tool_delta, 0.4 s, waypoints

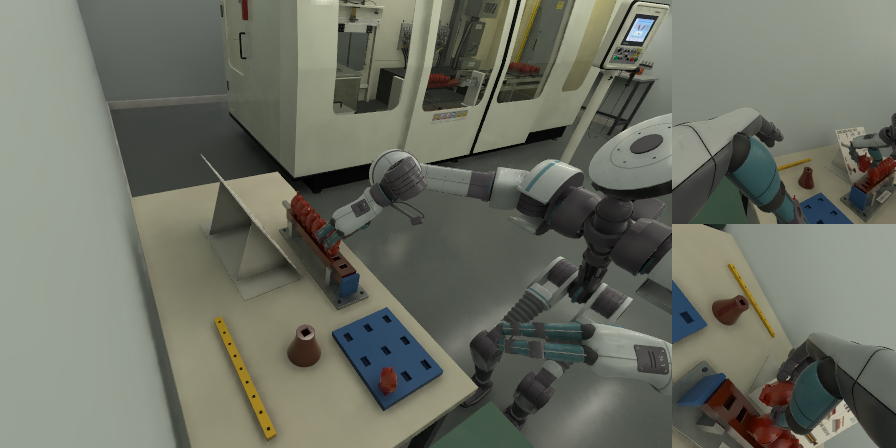R 55 577 746, -29 86 41, -82 -1 -57, 38, tips 21 28 153, 34 86 155, 9 87 154. L 367 447 352, -49 65 58, 87 39 30, 119, tips 21 14 152, 30 -130 154, 6 -130 154. Base. Camera 769, 5 58 81, 100 -9 0

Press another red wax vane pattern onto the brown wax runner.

R494497517504500506485t501511498i499495499m500495498 L500500500 B500500500
